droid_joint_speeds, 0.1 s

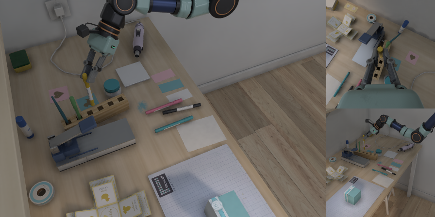R joints 31 23 83 24 -68 -37, 571 -240 214, 71 2 -70, 7 -100 4, 13. Torso joints 440. Base. Camera 879 314 816, -47 -40 -79, -65 76 0

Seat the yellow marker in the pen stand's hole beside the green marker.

[0.03, 0.14, -0.43, 0.11, 0.24, -0.15, 1.00, 0.000, 0.000, 0.000, 0.00]
